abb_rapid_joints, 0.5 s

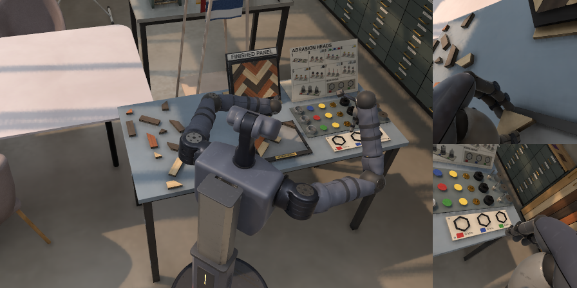R joints 77 36 -30 99 51 -115 32, 572 -255 361, 0 0 -100, 100 0 0, 96, tips 15 -12 123, 21 106 124, 4 106 125, -13 107 122, -28 104 102. L joints 82 23 -97 71 64 -108 142, 598 223 50, -1 0 -100, 6 -100 0, 24, tips 16 -27 124, 24 -66 125, 6 -66 126, -10 -43 56, -22 -42 50. Torso joints 703. Base. Camera -859 -386 1530, 61 34 -72, 52 -85 5
T_ROB_R: MoveAbsJ [77.1,35.7,-29.8,98.6,51.4,-115.3,32.5], vmax, fine, tool0;
T_ROB_R: g_MoveTo 96.0;
T_ROB_R: Set_thumb [15.0,-12.0,123.1];
T_ROB_R: Set_index [21.1,105.7,124.2];
T_ROB_R: Set_middle [4.0,106.2,125.3];
T_ROB_R: Set_ring [-12.5,106.7,121.6];
T_ROB_R: Set_little [-28.1,104.4,102.2];
T_ROB_L: MoveAbsJ [82.2,22.9,-96.9,71.5,64.0,-108.3,141.6], vmax, fine, tool0;
T_ROB_L: g_MoveTo 23.8;
T_ROB_L: Set_thumb [15.6,-27.3,124.4];
T_ROB_L: Set_index [23.8,-66.5,125.1];
T_ROB_L: Set_middle [6.2,-65.7,125.6];
T_ROB_L: Set_ring [-10.0,-42.7,55.9];
T_ROB_L: Set_little [-22.0,-42.1,50.5];
Set_torso [703.3];
Set_base [0.0,0.0,0.0];

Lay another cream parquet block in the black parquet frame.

T_ROB_R: Set_thumb [14.9,-11.9,123.1];
T_ROB_L: MoveAbsJ [81.7,22.5,-96.8,71.0,63.9,-108.1,142.2], vmax, fine, tool0;
T_ROB_L: g_MoveTo 9.2;
T_ROB_L: Set_thumb [16.2,-39.5,121.2];
T_ROB_L: Set_index [22.9,-61.0,123.6];
T_ROB_L: Set_middle [6.1,-59.3,123.0];
T_ROB_L: Set_ring [-10.5,-42.1,56.5];
T_ROB_L: Set_little [-21.5,-41.6,51.2];
Set_base [0.1,0.0,0.0];
